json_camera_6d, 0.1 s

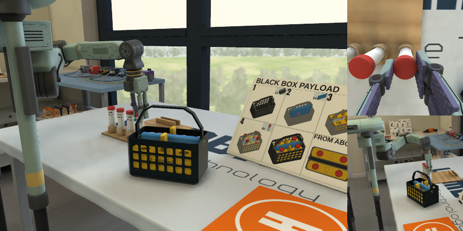R -133 -8 1243, 8 94 32, 74 15 -66, 31. Base. Camera 414, -1 -97 -24
{"arm": {"position": [-0.133, -0.008, 1.243], "rotation": [0.671, -0.288, 0.683, 0.737, 0.155, -0.658], "gripper": 0.031}, "base": [0.000, 0.000, 0.000]}

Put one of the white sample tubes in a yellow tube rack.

{"arm": {"position": [-0.133, -0.021, 1.240], "rotation": [0.671, -0.290, 0.682, 0.736, 0.154, -0.659], "gripper": 0.023}, "base": [0.000, 0.000, 0.000]}
